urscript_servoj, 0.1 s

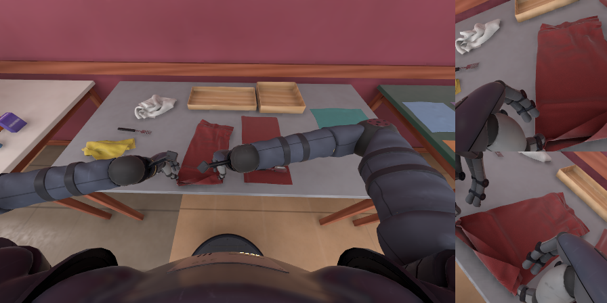R joints 75 26 -99 124 39 -72 90, 393 32 68, -15 13 -98, 93 35 -9, 23, tips 15 28 124, 24 66 126, 6 66 125, -10 40 66, -21 39 59. L joints 58 69 -86 140 31 -70 100, 395 198 68, -4 -27 -96, -97 -24 10, 23, tips 15 -28 124, 23 -66 125, 6 -66 125, -10 -40 66, -21 -39 59. Torso joints 682. Base. Head 0 54. Camera 123 0 584, 58 0 -81, 0 -100 0
servoj([1.3074, 0.4495, -1.7258, 2.1620, 0.6803, -1.2607, 1.5650]) # right
rq_move(195) # right
set_thumb([0.015, 0.028, 0.124]) # right
set_index([0.024, 0.066, 0.126]) # right
set_middle([0.006, 0.066, 0.125]) # right
set_ring([-0.010, 0.040, 0.066]) # right
set_little([-0.021, 0.039, 0.059]) # right
servoj([1.0153, 1.2011, -1.4937, 2.4434, 0.5347, -1.2269, 1.7376]) # left
rq_move(193) # left
set_thumb([0.015, -0.028, 0.124]) # left
set_index([0.023, -0.066, 0.125]) # left
set_middle([0.006, -0.066, 0.125]) # left
set_ring([-0.010, -0.040, 0.066]) # left
set_little([-0.021, -0.039, 0.059]) # left
set_torso([0.682])
set_base([0.000, 0.000, 0.0000])
set_head([-0.0006, 0.9495])

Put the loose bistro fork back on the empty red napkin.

servoj([1.3358, 0.4538, -1.6988, 2.1453, 0.7314, -1.2549, 1.5330]) # right
set_thumb([0.015, 0.027, 0.124]) # right
servoj([1.0516, 1.1911, -1.4647, 2.4323, 0.5927, -1.2416, 1.7114]) # left
rq_move(192) # left
set_index([0.024, -0.067, 0.125]) # left
set_base([0.000, 0.000, 0.0001])
